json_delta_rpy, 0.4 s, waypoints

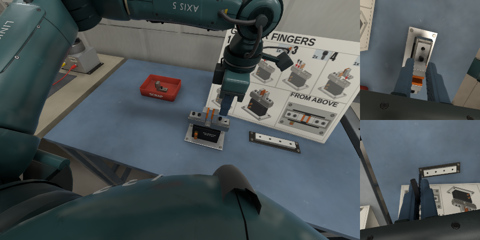R 372 -275 1107, 0 0 -100, -8 100 0, 5. L 401 -12 1005, 0 0 -100, -100 0 0, 20. Base. Head 17 50. Camera 103 23 1279, 62 19 -76, 29 -96 0

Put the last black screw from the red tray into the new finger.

{"right": {"position": {"x": 0.0, "y": 0.0, "z": 0.1}, "grip": 0.00}, "left": {"position": {"x": 82.0, "y": 117.9, "z": 7.7}, "rotation": {"roll": 0.0, "pitch": 0.0, "yaw": -0.5}, "grip": 0.27}}
